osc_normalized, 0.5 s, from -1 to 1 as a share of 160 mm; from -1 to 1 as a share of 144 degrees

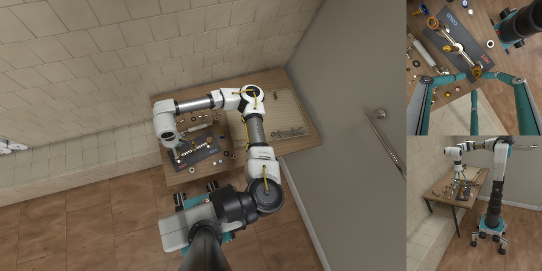R 370 29 934, 1 0 -100, -47 88 0, 43, tips 0 -28 200, 24 14 199, -24 14 200. Base. Camera 56 -22 1864, 34 -11 -93, -30 -95 0

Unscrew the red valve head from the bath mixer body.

[-0.011, 0.007, -0.011, -0.001, -0.003, -0.012, 0.50, 0.000, 0.000, 0.000, 0.000, 0.000, 0.000, 0.000, 0.000, 0.000, 0.000, 0.000, 0.000]
